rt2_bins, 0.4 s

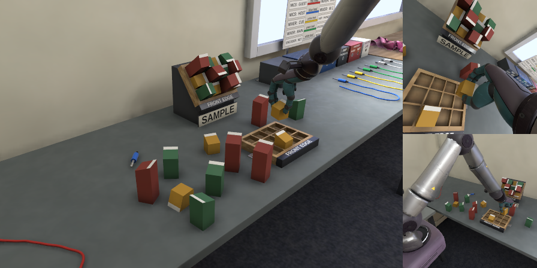R 622 -193 110, 5 -6 -100, 97 -25 6, 33, tips 15 23 124, 23 71 125, 6 71 125, -10 43 56, -22 42 51. Base. Camera 96 614 502, 65 -60 -46, -67 -74 0

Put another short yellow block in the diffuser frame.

0 138 140 113 113 122 166 207 128 128 128 128 128 128 128 128 128 128 128 128 128 128 128 128 128 128
